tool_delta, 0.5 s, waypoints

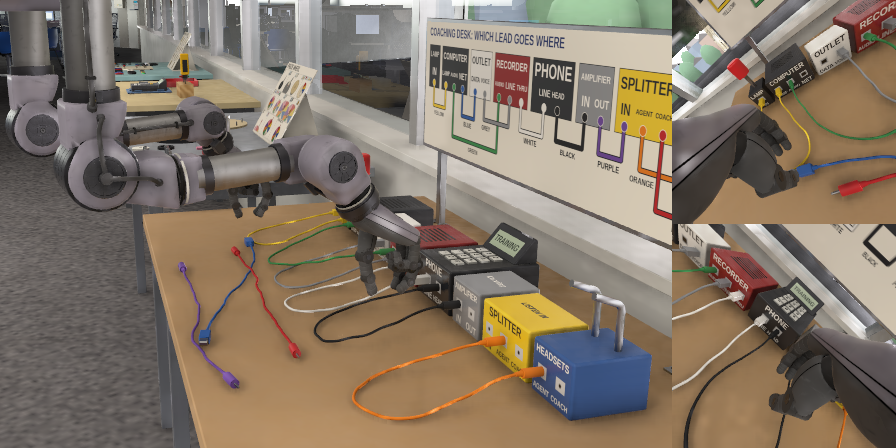R 75 417 1208, -2 100 -2, 89 3 46, 29, tips 15 25 125, 22 69 125, 5 69 126, -11 40 66, -27 38 59. L -179 417 1671, -3 100 -2, -87 -4 -50, 29, tips 15 -25 124, 22 -69 126, 5 -69 125, -11 -40 66, -27 -38 59. Base. Camera 1291, 0 26 97, 100 0 0

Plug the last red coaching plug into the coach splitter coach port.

R501496502500500500501t500500500i500500500r500500501l500500500 L499504501500500500499t500500500i500500500r500500501l500500499 B419548385
